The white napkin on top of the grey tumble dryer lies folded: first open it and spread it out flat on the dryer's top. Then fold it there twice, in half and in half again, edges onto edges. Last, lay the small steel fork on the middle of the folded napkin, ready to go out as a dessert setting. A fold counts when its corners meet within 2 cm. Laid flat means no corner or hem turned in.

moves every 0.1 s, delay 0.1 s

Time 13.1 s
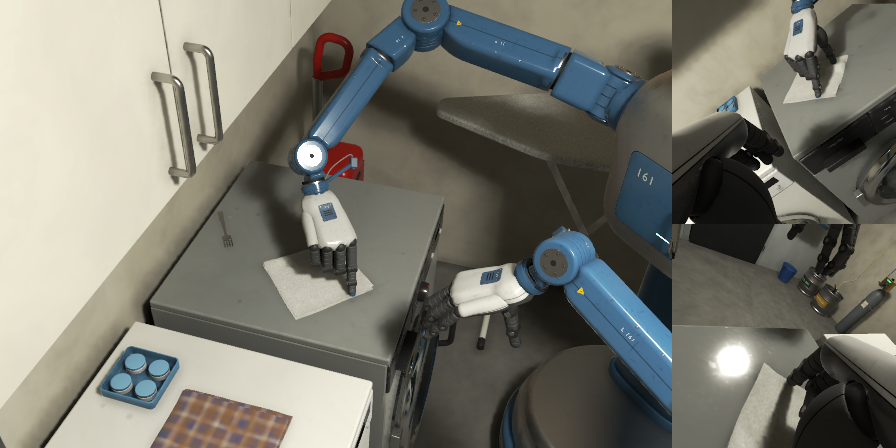C541 R504799562501600498538498407092t522489675i522643678m509562606r485557594l470556585e557686656 L571770487499600500595501470136t521516675i530351677m506351678r482350673l460353646e670745398

Rt500501500
hold
hold
hold
hold
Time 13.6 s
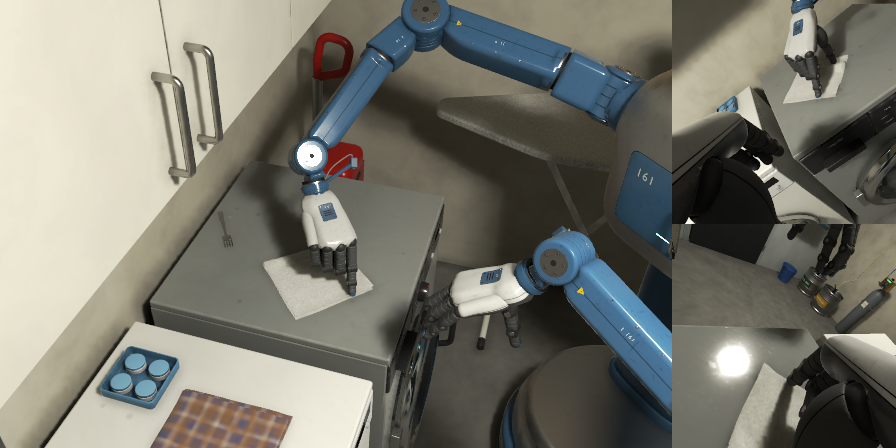C541 R504799562501600498538498408092t522489675i522643678m509562606r485557594l470556585e557686656 L571770487499600500595501470136t521516675i530351677m506351678r482350673l460353646e670745398

hold
hold
hold
hold
hold
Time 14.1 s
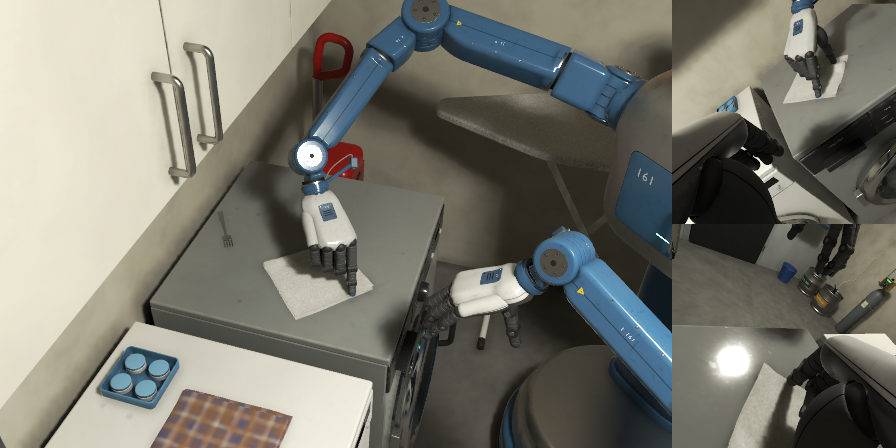C541 R504799562501600498538498407092t522489675i522643678m509562606r485557594l470556585e557686656 L571770487499600500595501470136t521516675i530351677m506351678r482350673l460353646e670745398

hold
R500496499500502500500
R499493498501506500500
R496494497502510501500t500498501
R494496496501513501500t499496500
